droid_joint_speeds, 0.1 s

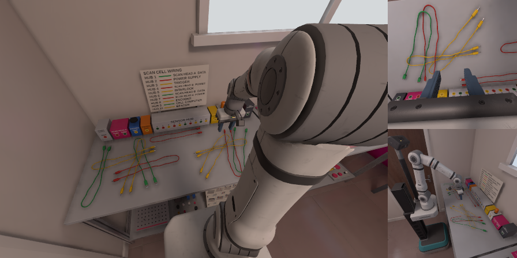R joints 20 -1 125 5 47 -23, 436 -121 265, 16 0 -99, -1 100 0, 45. Torso joints 572. Base. Camera 3 132 727, 70 -16 -70, -22 -97 0

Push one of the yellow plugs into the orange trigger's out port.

[-0.20, 0.51, -0.10, 0.17, -0.74, -0.05, 0.75, 0.000, 0.000, 0.000, 0.00]
